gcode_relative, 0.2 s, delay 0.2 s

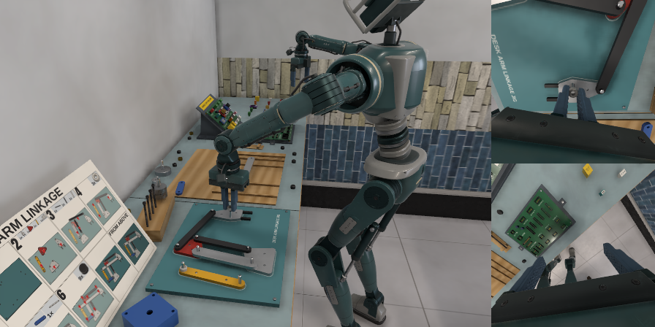R 537 -265 240, 0 0 -100, 0 -100 0, 110. L 223 604 59, 0 0 -100, 96 28 0, 16. Base. Camera -446 1317 652, 59 -69 -42, -77 -64 -1

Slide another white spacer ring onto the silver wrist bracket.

T2 G91 G1 X-0.6 Y-0.2 Z-9.0 A0.2 B0.0 C0.0 S10.1
